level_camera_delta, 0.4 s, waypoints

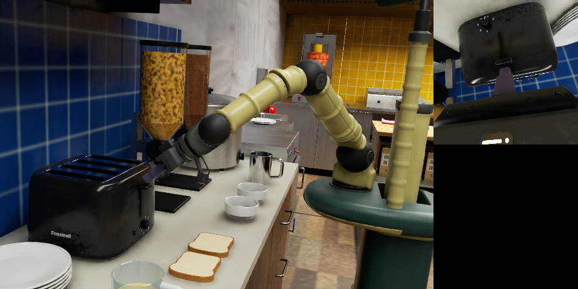R -158 316 1068, -74 64 22, -29 0 -96, 0. Camera 500, 1 20 98, 100 -6 0

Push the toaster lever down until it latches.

R499512500
